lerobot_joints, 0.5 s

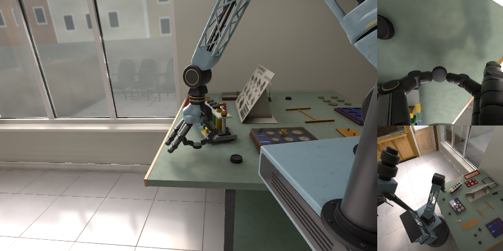R joints -17 36 20 118 -21 28 -42, 532 330 44, 0 4 -100, -8 100 4, 28, tips 0 -28 158, 30 112 168, 0 23 160, -30 115 165. Torso joints 528. Base. Camera -233 431 441, 92 -9 -38, -11 -99 -5
{"j1.pos": -17.3, "j2.pos": 35.7, "j3.pos": 20.4, "j4.pos": 118.0, "j5.pos": -21.0, "j6.pos": 28.2, "j7.pos": -42.4, "grip.pos": 18, "thumb_x.pos": 0.0, "thumb_y.pos": -28.0, "thumb_z.pos": 157.8, "index_x.pos": 30.3, "index_y.pos": 111.7, "index_z.pos": 167.7, "middle_x.pos": 0.0, "middle_y.pos": 23.4, "middle_z.pos": 159.8, "ring_x.pos": -30.3, "ring_y.pos": 114.9, "ring_z.pos": 165.0, "t1.pos": 528.4, "forward.pos": 0.0, "left.pos": 0.0, "turn_left.pos": 0.0}

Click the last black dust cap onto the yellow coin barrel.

{"j1.pos": -7.8, "j2.pos": 29.3, "j3.pos": 25.8, "j4.pos": 114.0, "j5.pos": -16.2, "j6.pos": 39.2, "j7.pos": -51.8, "grip.pos": 8, "thumb_x.pos": 0.0, "thumb_y.pos": -20.9, "thumb_z.pos": 154.9, "index_x.pos": 30.3, "index_y.pos": 102.0, "index_z.pos": 173.5, "middle_x.pos": 0.0, "middle_y.pos": 12.4, "middle_z.pos": 155.1, "ring_x.pos": -30.3, "ring_y.pos": 99.2, "ring_z.pos": 174.9, "t1.pos": 528.3, "forward.pos": 0.0, "left.pos": 0.0, "turn_left.pos": 0.0}
